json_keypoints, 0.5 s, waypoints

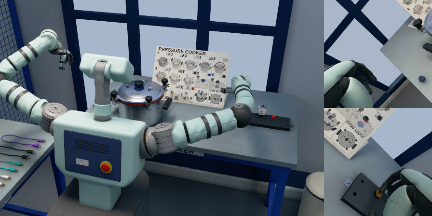R 635 -454 960, -1 1 -100, 99 -11 -1, 21, tips 13 16 91, 13 64 92, 5 36 62. L 474 379 1142, -1 0 -100, -100 0 1, 37, tips 13 -5 95, 13 -73 96, 6 -36 62. Base. Camera -988 -570 1924, 81 26 -52, 30 -96 -1
{"right": {"points": [636.2, -454.7, 1080.2, 614.3, -451.3, 960.5, 655.4, -455.9, 960.0], "thumb": [13.1, 16.0, 90.5], "index": [13.4, 63.5, 91.6], "middle": [5.5, 36.3, 62.5]}, "left": {"points": [475.2, 379.2, 1261.7, 445.4, 379.1, 1141.9, 502.7, 379.3, 1141.4], "thumb": [12.9, -4.8, 95.3], "index": [13.0, -73.1, 96.1], "middle": [5.6, -36.5, 62.3]}, "base": [0.0, 0.0, 0.000]}

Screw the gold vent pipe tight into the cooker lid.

{"right": {"points": [642.8, -510.6, 1067.0, 621.1, -509.1, 947.2, 662.5, -510.4, 946.8], "thumb": [13.1, 15.3, 90.4], "index": [13.3, 63.7, 91.7], "middle": [5.5, 36.7, 62.3]}, "left": {"points": [475.5, 378.9, 1261.6, 445.7, 378.8, 1141.9, 503.0, 379.0, 1141.3], "thumb": [13.1, -4.2, 95.7], "index": [13.0, -73.1, 96.0], "middle": [5.7, -36.5, 61.7]}}
